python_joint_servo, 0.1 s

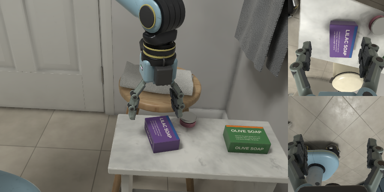R joints 52 0 39 0 -87 0, 628 -242 677, -1 0 -100, 0 -100 0, 104. L joints -11 39 92 39 -76 -28, 301 469 570, 1 0 -100, 49 87 0, 86. Torso joints 359. Camera 645 97 955, -60 58 -56, 68 73 4
right.servo_j([0.912, 0.003, 0.682, 0.003, -1.521, -0.003])
right.gripper.move(0.104)
left.servo_j([-0.197, 0.684, 1.612, 0.678, -1.319, -0.486])
left.gripper.move(0.086)
torso.move(0.359)

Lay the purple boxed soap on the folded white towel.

right.servo_j([0.911, 0.003, 0.684, 0.004, -1.522, -0.004])
left.servo_j([-0.178, 0.686, 1.584, 0.678, -1.315, -0.507])
